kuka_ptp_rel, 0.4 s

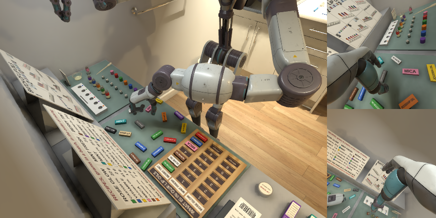R joints 90 32 -43 107 53 -113 50, 696 -121 547, 0 0 -100, 100 0 0, 119, tips 21 -13 152, 30 130 154, 6 130 155. L joints 72 42 -80 109 53 -52 22, 624 20 88, -1 0 -100, -67 75 1, 45, tips 21 -13 153, 21 -103 154, 9 -54 93. Torso joints 545. Camera 1001 579 782, -47 -52 -71, -71 70 -4

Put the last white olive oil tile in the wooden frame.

R: PTP_REL {A1 0.06, A2 -0.13, A3 -0.09, A4 -0.02, A5 -0.06, A6 -0.07, A7 0.07}
L: PTP_REL {A1 -3.34, A2 -10.05, A3 0.38, A4 -0.59, A5 -16.18, A6 -11.16, A7 22.13}
L: GRIP(44.9)
